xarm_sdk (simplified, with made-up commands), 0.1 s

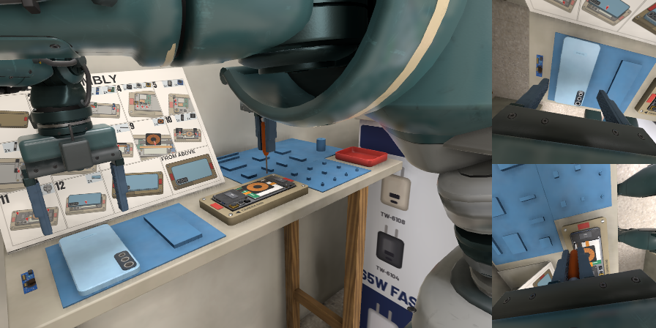R 389 -26 94, 0 0 -100, -100 -1 0, 15. L 362 341 74, 0 0 -100, 1 -100 0, 92. Base. Camera -116 395 271, 77 -56 -31, -60 -80 -6
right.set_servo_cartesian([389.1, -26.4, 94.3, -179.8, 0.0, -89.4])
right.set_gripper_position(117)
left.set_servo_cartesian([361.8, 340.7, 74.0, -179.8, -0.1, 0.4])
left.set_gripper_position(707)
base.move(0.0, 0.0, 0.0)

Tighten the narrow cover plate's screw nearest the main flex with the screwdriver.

right.set_servo_cartesian([387.9, -24.5, 93.0, -179.8, 0.0, -89.4])
right.set_gripper_position(0)
left.set_servo_cartesian([361.7, 340.7, 73.9, -179.8, -0.1, 0.4])
